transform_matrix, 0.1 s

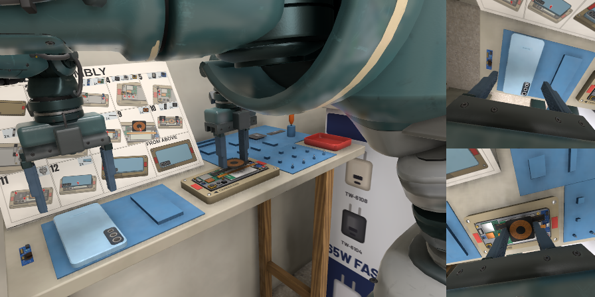R 369 18 42, -1 0 -100, 2 -100 0, 51. L 362 341 74, 0 0 -100, 1 -100 0, 92. Base. Camera -116 395 271, 77 -56 -31, -60 -80 -6
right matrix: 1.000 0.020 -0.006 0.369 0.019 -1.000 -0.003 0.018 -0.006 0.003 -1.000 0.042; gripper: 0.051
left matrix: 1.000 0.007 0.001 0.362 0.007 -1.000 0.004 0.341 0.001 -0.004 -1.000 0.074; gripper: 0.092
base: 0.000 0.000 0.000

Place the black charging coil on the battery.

right matrix: 1.000 0.019 -0.007 0.367 0.019 -1.000 -0.002 0.020 -0.007 0.002 -1.000 0.040; gripper: 0.045
